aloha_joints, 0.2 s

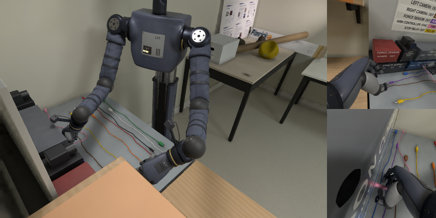R joints 27 3 -19 75 -18 -99 140, 590 -229 49, 47 7 -88, -41 -86 -29, 11, tips 18 29 107, 18 65 108, 6 43 74, -10 41 64, -22 40 58. L joints 40 16 1 64 63 -81 -6, 647 191 203, -21 -67 -71, -96 29 0, 17, tips 15 -24 125, 15 -69 125, 6 -43 74, -10 -40 66, -21 -39 60. Torso joints 761. Base. Camera 1033 407 786, -76 -27 -59, -37 93 6
[0.696, 0.279, 0.014, 1.118, 1.092, -1.418, -0.107, 0.18, 0.015, -0.024, 0.125, 0.015, -0.069, 0.125, 0.006, -0.043, 0.074, -0.010, -0.040, 0.066, -0.021, -0.039, 0.060, 0.463, 0.057, -0.339, 1.312, -0.309, -1.734, 2.436, 0.11, 0.018, 0.029, 0.107, 0.018, 0.065, 0.108, 0.006, 0.043, 0.074, -0.010, 0.041, 0.064, -0.022, 0.040, 0.058, 0.761, 0.000, 0.000, 0.000]

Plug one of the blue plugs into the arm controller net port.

[0.696, 0.279, 0.014, 1.118, 1.092, -1.418, -0.107, 0.18, 0.015, -0.024, 0.125, 0.015, -0.069, 0.125, 0.006, -0.043, 0.075, -0.010, -0.040, 0.065, -0.021, -0.039, 0.060, 0.463, 0.057, -0.338, 1.314, -0.309, -1.736, 2.435, 0.12, 0.018, 0.029, 0.107, 0.017, 0.066, 0.107, 0.006, 0.043, 0.073, -0.010, 0.040, 0.066, -0.021, 0.040, 0.059, 0.761, 0.000, 0.000, 0.000]
